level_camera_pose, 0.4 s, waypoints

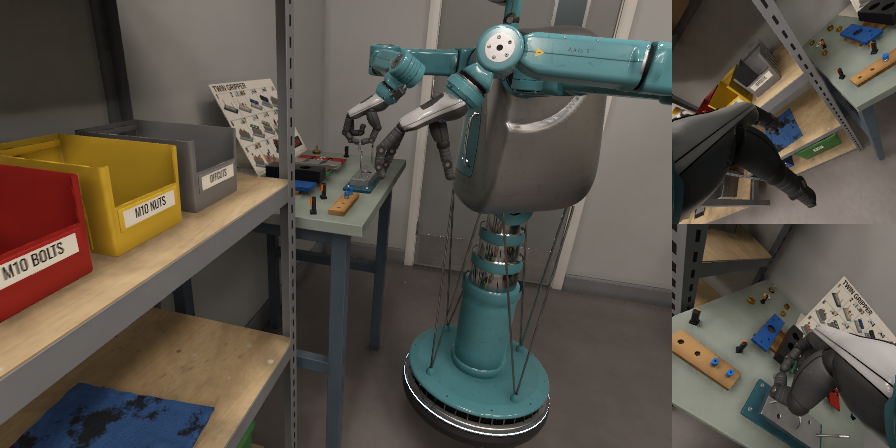R 69 225 1117, -1 100 -1, -95 -1 31, 0, tips 19 36 106, 19 54 108, 6 44 68. L 144 187 713, 0 100 0, 100 0 -8, 96, tips 15 12 123, 21 -106 124, 4 -106 125. Base. Camera 1210, 1 37 93, 100 -3 0
R517556529499600499405499531000t500500500i500500500m500500500 L536547428500600500600500492096t500500500i500500500m500500500 B500500500

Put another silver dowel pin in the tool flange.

R524557544500600500414500551000t500503498i500498499
